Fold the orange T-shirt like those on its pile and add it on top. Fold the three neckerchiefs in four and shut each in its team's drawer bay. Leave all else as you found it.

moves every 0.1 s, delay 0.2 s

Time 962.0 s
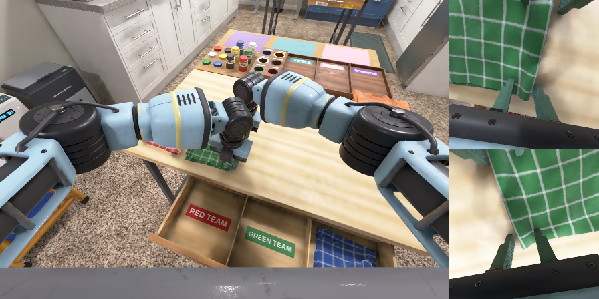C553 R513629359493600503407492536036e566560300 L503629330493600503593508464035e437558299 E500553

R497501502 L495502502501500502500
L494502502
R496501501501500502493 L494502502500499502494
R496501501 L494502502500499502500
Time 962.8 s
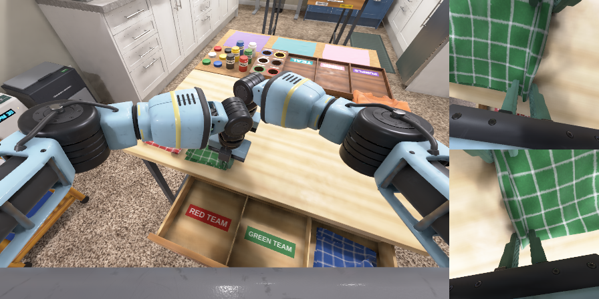C553 R511629360489599504407488536018e566560300 L501629331490599504593511464019e437557299 E500553

R498501502501500501496 L497503501501500502495
R498501502501500502500 L497503501500500502500
R499501501500500502496 L496503501500500502496
R499501501500500501500 L496504501500500502500
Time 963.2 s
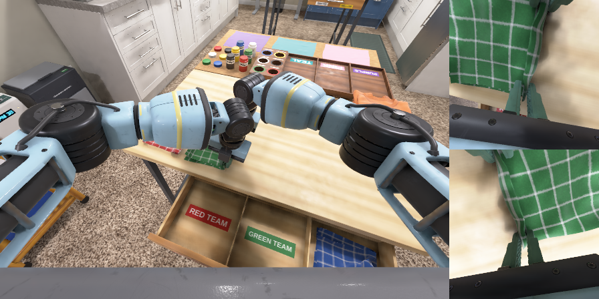C553 R510628360487599505407486535012e566560300 L500629331488599505593514465012e438557299 E500553

R498502501501500501495 L496505501500500502500
R498502501501500502495 L496504501500500502500e501497500
R499502501500500502495
R499502501500500501495 L498504500500500501500
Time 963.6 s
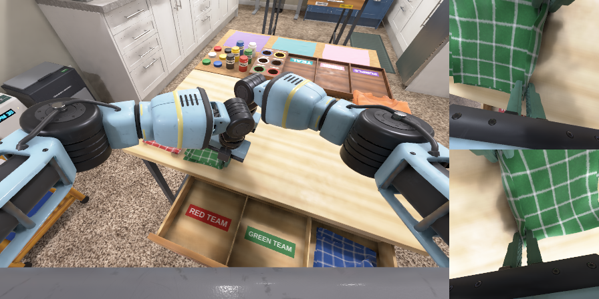C553 R510629361485599506408483535009e567561300 L499629332485599506592517465008e439556299 E500553

L498504500
hold
hold
hold
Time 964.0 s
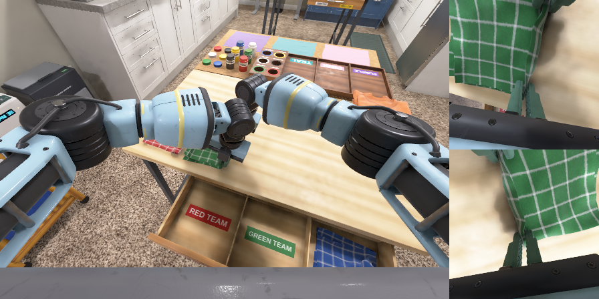C553 R509629361483598506408482535009e568561299 L499629332484598507592518465008e439556299 E500553

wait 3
R504498499500500499500 L502500498500499499500
R508494497500499498500 L506496496499499499500
R511494497499499497500 L510494495499499498500
R513496497499499497500 L513495495499499498500
R515498496499499498500e513494500 L515497494499499498495
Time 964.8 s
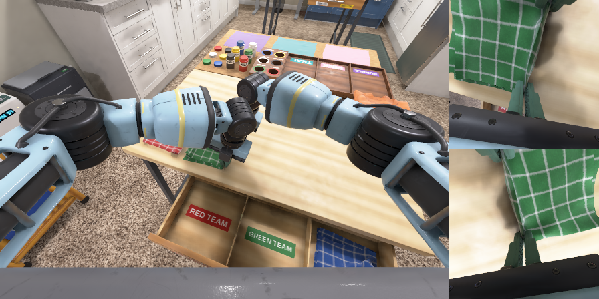C553 R512626359485599506407484534004e571560299 L501627331485599506593516466006e440555299 E500553

R515499495 L518499494499500498500
R515498494499500498500 L520500494
R517498493499500498490 L522500493499500499500
R519499493 L523500492499500498500
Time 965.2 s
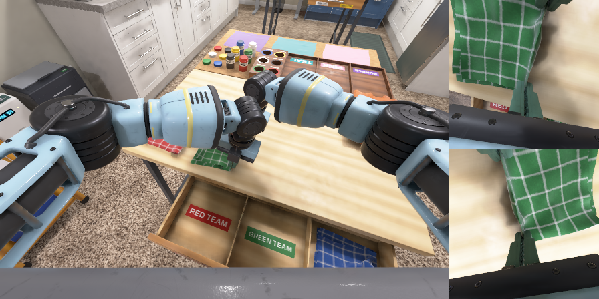C553 R518626358487599505407486534004e575558299 L508626329488599505593513466003e443556299 E500553

R520500493500500499500 L524500491
R522500493499500498500 L525500491500500498500e520499497
R524500492499500498500 L524501493
R524500491 L522500493500500498500
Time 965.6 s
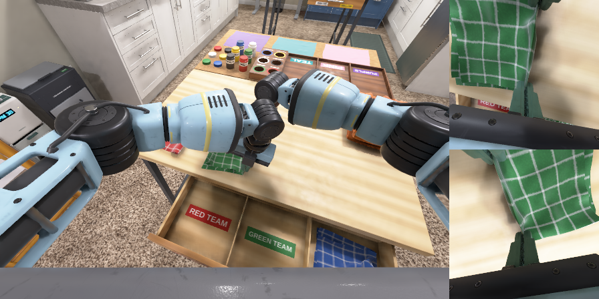C553 R527625354490599504406489534003e585557297 L519626325490599504593511466003e453557298 E500553

R524501490499500499500 L522500492
R524500490499500498500 L521500492499500499500
R523500490499501498500 L519500491499501498500
R525500488499507498500e522495491 L517499491499507498500
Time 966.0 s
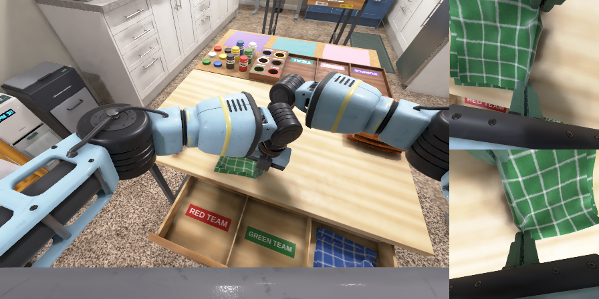C553 R538625350492600503406492534003e595557294 L529626321492600503594509466003e461558295 E500553

R527500484499514499500e526494488 L515499490499514499500
R528500479499516499500 L514500487500516499500
R528501475499516499500 L513501485500516498500
R525501474499517498500 L508501486499517499500
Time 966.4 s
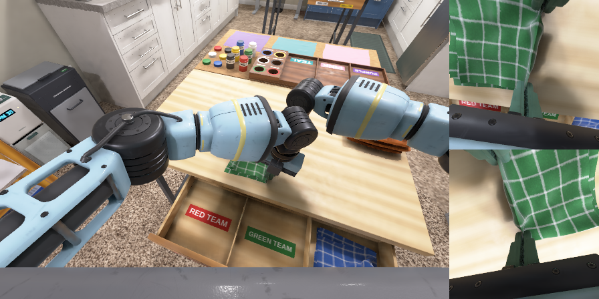C553 R550625343495600503413494549003e607555289 L536626317495600503587506451003e466558294 E500553

R521499476499517499500 L503501488499517499500
R516500478499517499500 L500501490499517499500e495497503
R514501479499517499500 L497501492499517500500
R511501478499517500500 L497501492500518500500
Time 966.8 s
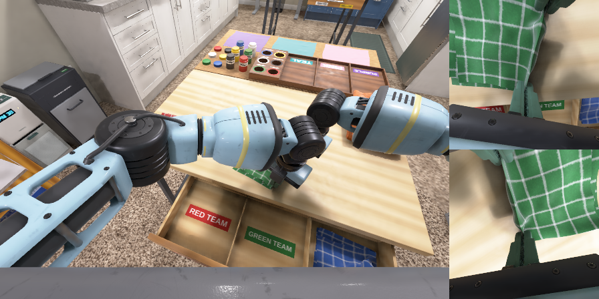C553 R559625333497600504429495570003e618555281 L538626311497600503571504430003e465558294 E500553

R509500477499517501500e515496486 L497501492500518500500
R506500476500518500500 L496501492500517500500
R504500477500518500500 L495501492500517500500
R502501477499517500500 L494501492500517500500
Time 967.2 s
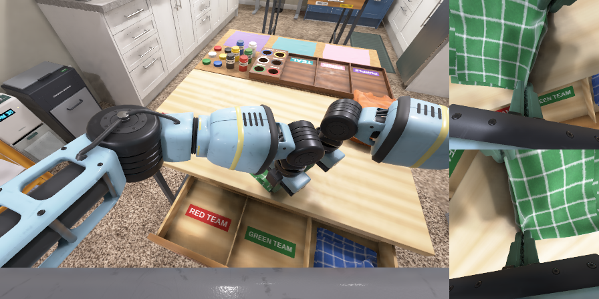C553 R563625324498600504447496585003e623554276 L537626308498600504553504415003e463557295 E500553

R500501477499517500500 L494500493499517501500
R499501476500517500500 L494500494499517501500
R498501476500517500500 L494500494500518500500
R496500476500518500500 L493500495500518500500e492495503
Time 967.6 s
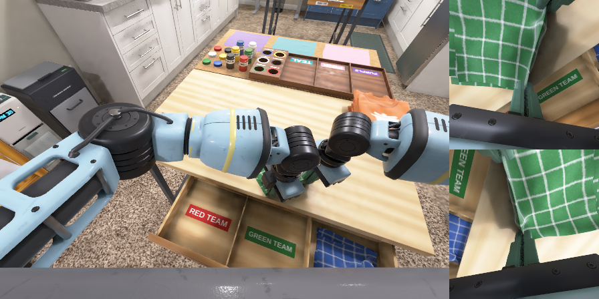C553 R564625312499600504474496596003e628555270 L534626305499600504526504403003e459557296 E500553

R495499476499518500500 L493500496500517500500
R492500476499517500500 L493500496500517500500
R489501478500517500500 L493500497500517500500
R488500480500517500500 L492500498500516500500
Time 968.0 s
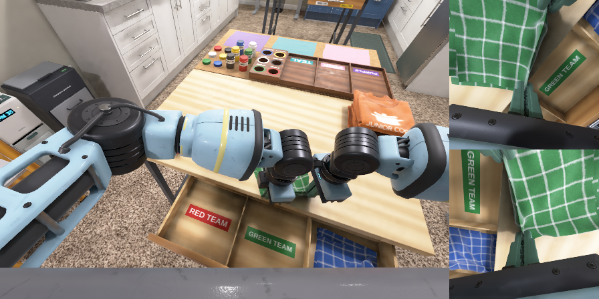C553 R562625303500600504498496600003e630555268 L532626303500600504502504400003e457555297 E500553

R488500480499516500500e496502504 L491500497500516500500
R490500481499516500500 L492500496500517500500
R492500482500516500500 L493499496500516500500
R493501483499510500500 L495500493499509501500
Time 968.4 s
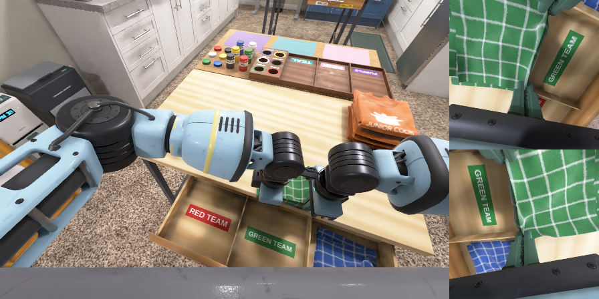C553 R557625293501600504526496597003e629558269 L528626301501600504474504404003e452555298 E500553

R494501485498503501500 L496501491498503501500
R496502487498500501500 L496502488497500501500
R497502489498500501500 L495502488
R498501494 L497501491499500501500
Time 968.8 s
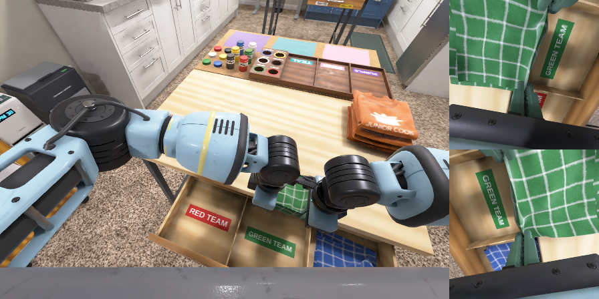C553 R554626286501600502534498594003e628560268 L526626297501600501466502406003e450555298 E500553

R499500498499500500500
R500500500
hold
hold
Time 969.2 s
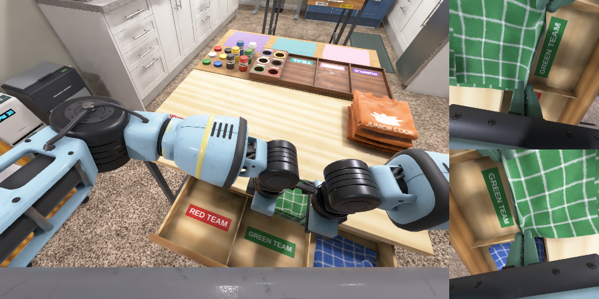C553 R553626285500600500534500594003e628560269 L525627295500600501466500406003e450556298 E500553

hold
R500501493 L500501494
R499502487 L500503489
R499503485 L499504486e501500500
R500503487 L499504486e501499500
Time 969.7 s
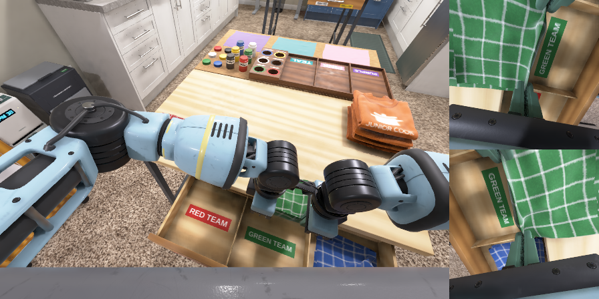C553 R553626283500600500534500594003e628561268 L525627293500600500466500406003e450556298 E500553

R499504487 L498504486
R497505487 L497506487
R495506487 L496507488
R495506488 L495507488
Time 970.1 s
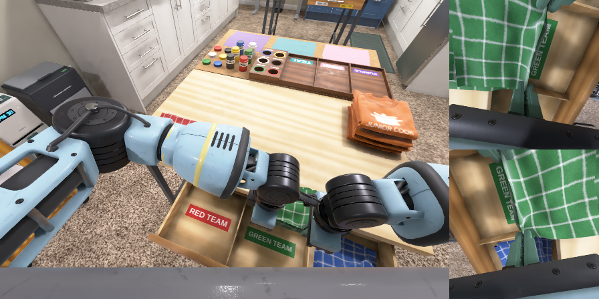C553 R553628277500600500534499594003e629563267 L524629287500600501466501406003e450557298 E500553

R496508487 L494507487
R496509488 L494508487
R495510489e495506503 L495509488
R495511489 L496510488
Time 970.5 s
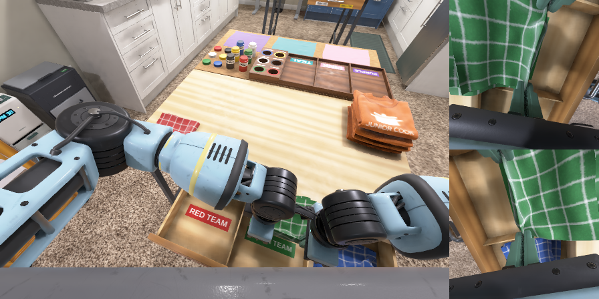C553 R551631271500600500534500594003e627567267 L522632282500600501466501406003e449559298 E500553

R496512489 L496511489
R497513489 L496512489
R497513489 L496513490
R497513490 L496513491
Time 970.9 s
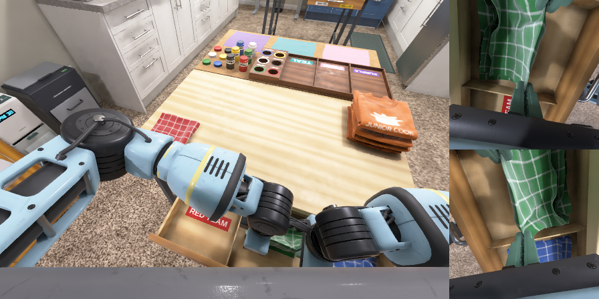C553 R549637266500600500534500594003e625571268 L520637277500600501466500406003e449562297 E500553

R497514491 L497514492
R496516493 L497516493
R496516494 L497516493
R497514494 L497514494
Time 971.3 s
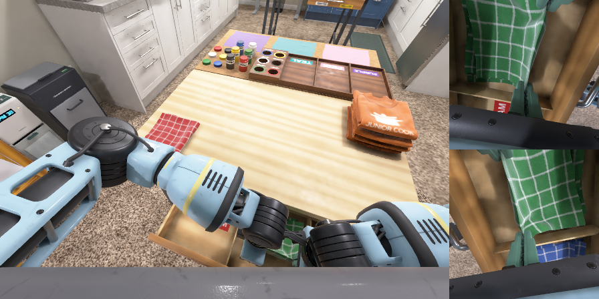C553 R548643262500600500534500594003e623575267 L519643273500600500466500406003e449567296 E500553

R498511495 L498511495
R498509495 L498509495e501503499
R498508495 L497507495e500502500
R498506495 L497505496e499502500
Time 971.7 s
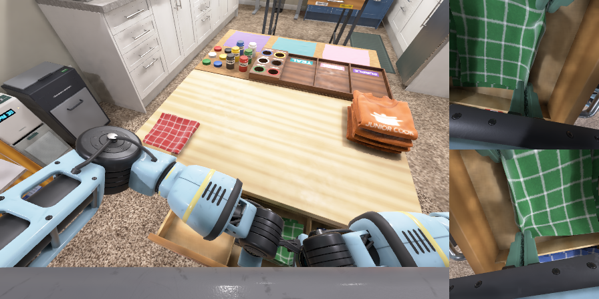C553 R546648260500600500534499594003e622579266 L518649270500600500466500406003e449570295 E500553

R499504496
hold
hold
hold
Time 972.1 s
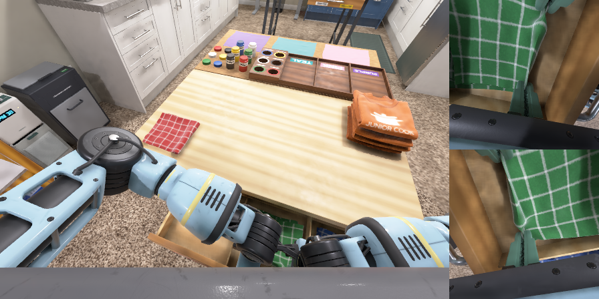C553 R546650258500600501534499594004e621580266 L517649269500600501466501406003e449569295 E500553

R500503499499500500515 L499505500500500500514
R500504499499500500508 L499506499500500500509
R501503499 L499503499
R501501498 L499501498499500500505
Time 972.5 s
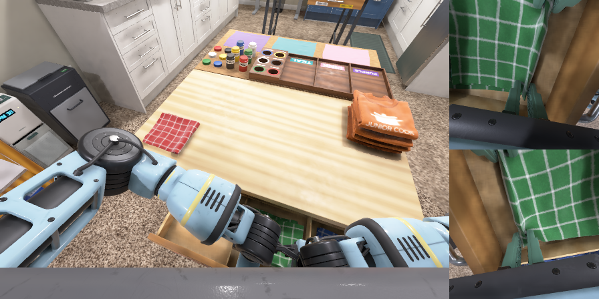C553 R546651258500600500534500594018e621581266 L517651269500600501466501406014e449570295 E500553

R500500498499500501507 L499500498
R499498498498500501514 L499499498498500501507
R499497498 L499497498498500501500
R500496498498500501500 L500495498498500501500
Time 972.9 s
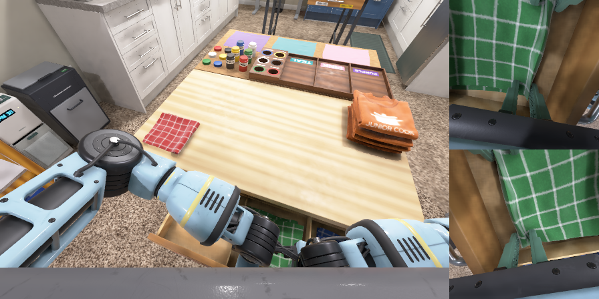C553 R546651257500600499534501594025e621581265 L517651268500600500466500406025e449571295 E500553

R499493499497500501500 L500492499497500501500
R499489500496500501500e502490505 L500488500496500501500
R500486500496500502500e504488505 L500485501495500502500
R501483500496500502504e505489502 L500483501496500502504
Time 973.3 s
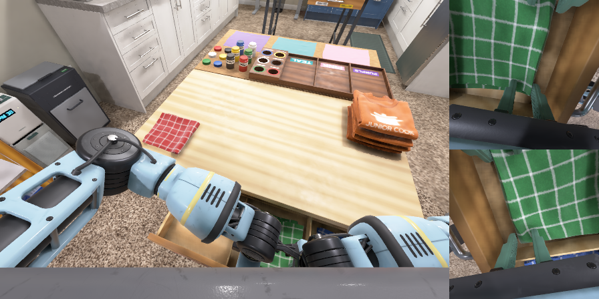C553 R545648257498600495534506594026e622578266 L516647267498600495466494406026e448569295 E500553

R502481505498500500500e504489503 L502481505499500500500
R503480513501500499505 L504480510502500499507
R506481520503500499500 L507481517503500499500
R509481523503500499500 L509481520503500499500
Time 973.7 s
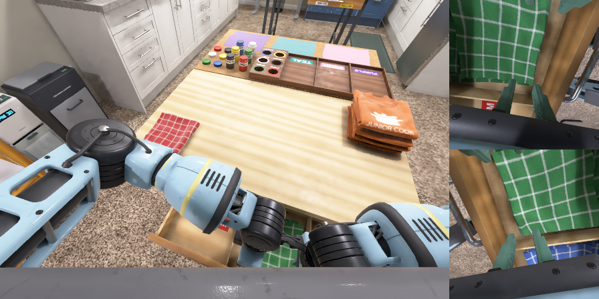C553 R546639259497600492534508594035e624573268 L517639270498600493466492406035e448564297 E500553

R507488515502500499500 L506487514
R502496505 L502496505
hold
hold
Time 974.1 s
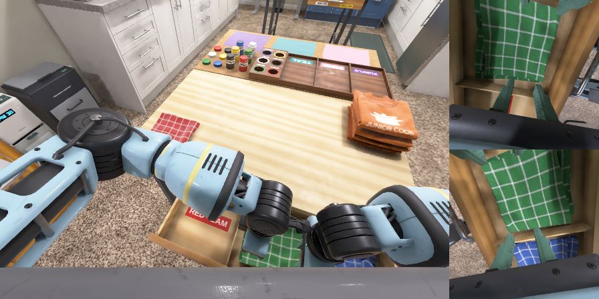C553 R549634265498600495534505594035e626568268 L520634275499600495466495406035e448561297 E500553

R504490513500499500500 L503490513500499500500
R507479526500497500503 L506480525500498500503
R507477531500497500500 L507477530500497500500
R504480530500497500500 L505480528500497500500e500485503
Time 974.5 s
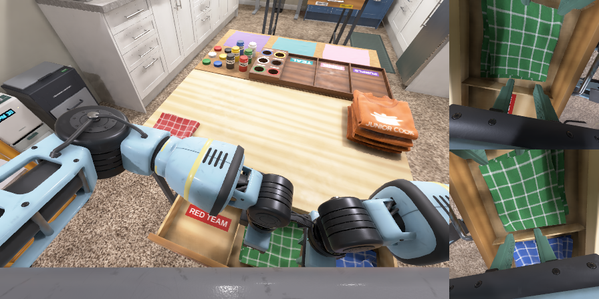C553 R550631269498600495533505594035e627567268 L521631279499600495467495406037e448560298 E500553

R504482530500497500500 L504482526500497500500
R503485529500496500500e499486506 L503485523500496500500
R503488530501492500500 L501488520501492500500
R503490530501488500505 L500491517501488500505
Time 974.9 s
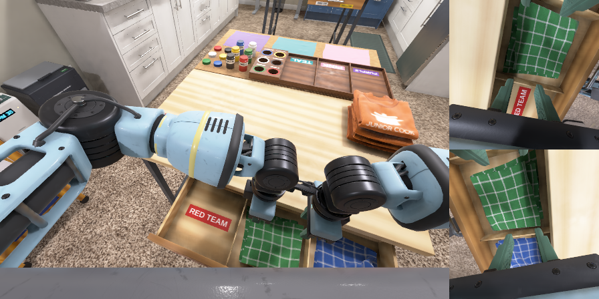C553 R552621284499600495527505596038e628558270 L523621292499600495472495404038e448553299 E500553

R502491528501487500500 L499492515502486500500
R499491528502486500497 L497491514502486500500
R498492528502486500500 L495492513502486500497
R497492529502486500500 L494493513501486500500
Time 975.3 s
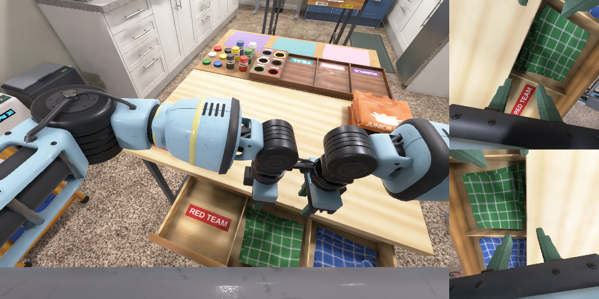C553 R552618295499600496511504599043e626555272 L522618299499600497489497401043e447551299 E500553

R495494528502486500500 L495495513501485500500
R494496527502486500503e488494513 L495496512501486500503
R493497526502486500500 L494497512502486500500
R492497526502486500500 L493497513502486500500e495495501
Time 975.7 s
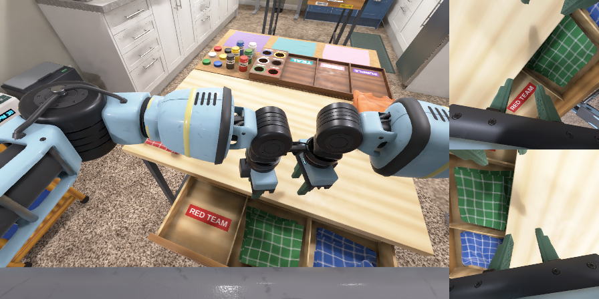C553 R550615309500600499486501599040e621553279 L520615305500600499513499401042e444550300 E500553

R491498527501485500500 L494497514501485500500e496495501
R489500527501484500500 L494498513501484501500e497497500
R487500527501483501500 L494500513501483501500e497499500
R485499527502483501500 L494501513501483501500
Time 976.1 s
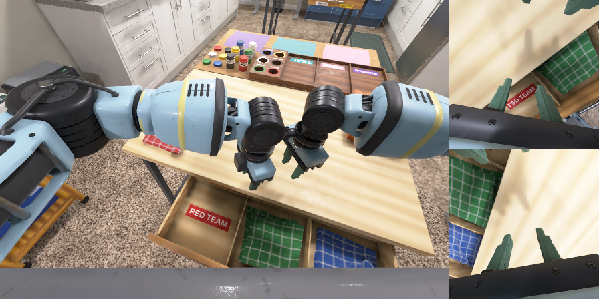C553 R546614321500600500464500593043e614552284 L517614311499600501536501407043e441548300 E500553

R483500528502483501500 L493502513501483501500
R483499529502483501500 L493501513501483500500
R483500528501484501500 L493501513501484500500
R481500527501483501500 L493500515501484501500
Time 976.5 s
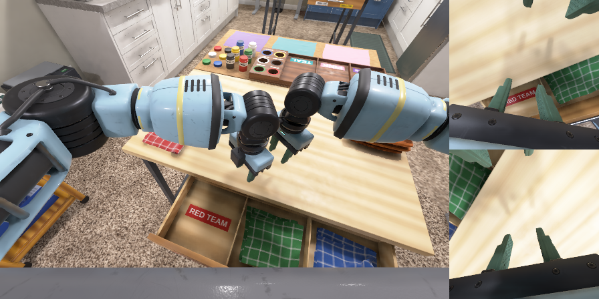C553 R539614333498600502441497581043e605552290 L514614316498600502559503419043e440548300 E500553

R480500527501483501500 L493500515501483501500
R480501527502483500500 L493501514501483501500
R479501527502483500500 L493501514501483501500
R477501527502484501500e466498511 L492502513501484501503e499498500
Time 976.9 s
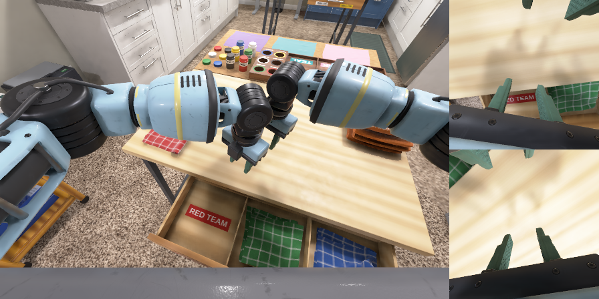C553 R530614345496600502422496563043e592553296 L511614323496600503578505437043e439549300 E500553

R475501527501484501500e463498510 L492503513501484501500e499498500
R476501525501484501500e462499508 L494503512501484500496
R485501515501490501500 L496502507501490500500
R495500505
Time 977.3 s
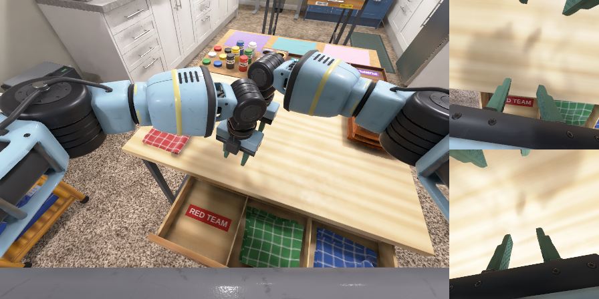C553 R520614356494600502409494541043e576552300 L507615328494600502591506459042e439549300 E500553

R500501500501500500500
L501500500
hold
hold
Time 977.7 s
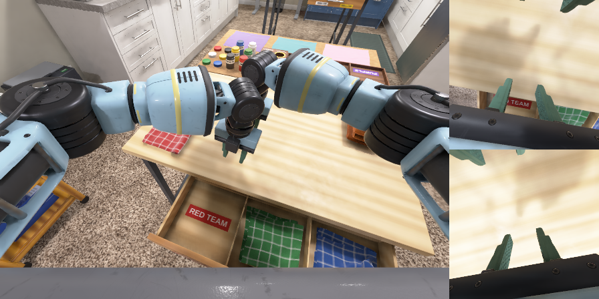C553 R518614358494600503408493539043e574552300 L507615329494600503592507461042e439549300 E500553

hold
B500501500
B501504500
B503508500
B506514500
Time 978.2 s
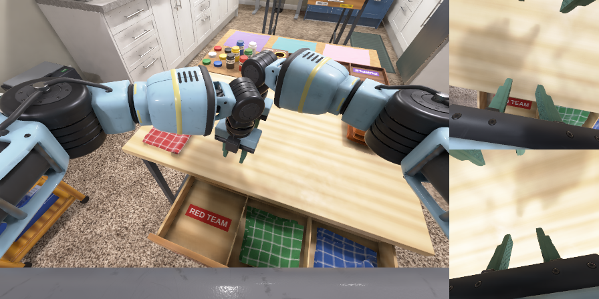C553 R518614358494600503408493539043e574552300 L507615329494600503592507461042e439549300 E500553

B508519500
B510524499
B511528499
B512532499
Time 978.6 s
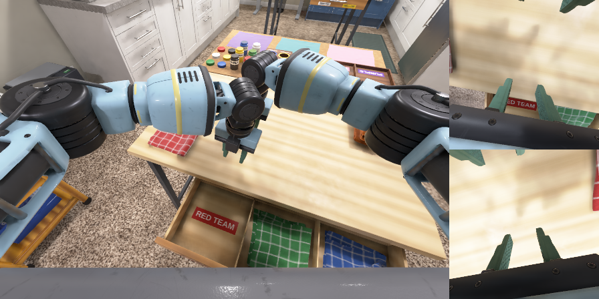C553 R518614358494600503408493539043e574552300 L507615329494600503592507461042e439549300 E500553

B513534500
B513535500
B513535500
B514535499
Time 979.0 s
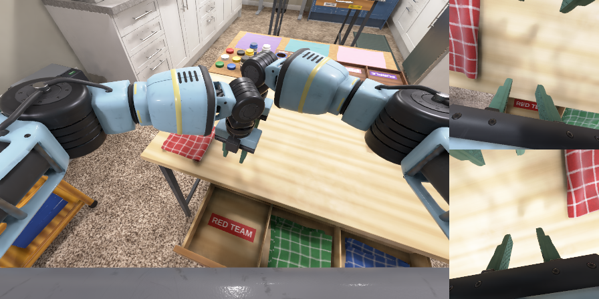C553 R518614358494600503408493539043e576552300 L507615329494600503592507461042e441549299 E500553

B513533499
B512530499
B510526500
B508522500
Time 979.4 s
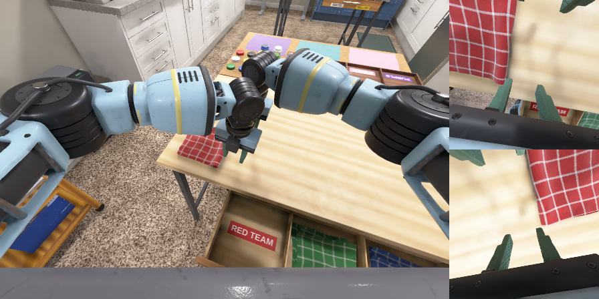C553 R519614358494600503408494539043e576552299 L507616329494600503592506461042e441549299 E500553

B507518500
B505512500
B503506500
hold
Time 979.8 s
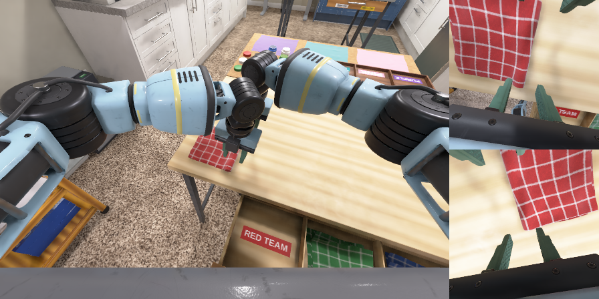C553 R519614358494600503408494539043e575552300 L507615329494600503592506461042e440549300 E500553

hold
hold
hold
hold
